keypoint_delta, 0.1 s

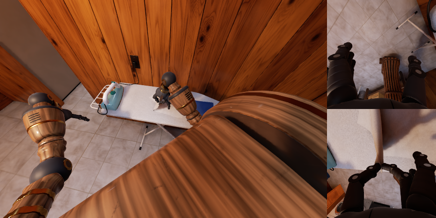R -29 580 501, -24 95 18, 94 27 -20, 0, tips 0 -10 143, 23 78 145, 0 7 144, -23 78 145. L -560 609 329, 0 100 0, 83 0 56, 126, tips 0 76 145, 23 -74 147, 0 -74 147, -23 -74 147. Camera 1584, 0 80 60, 100 0 0

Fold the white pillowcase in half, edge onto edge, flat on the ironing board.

R501500501500500499500500499t500520489i500501500m500470481r500500500 L500500500
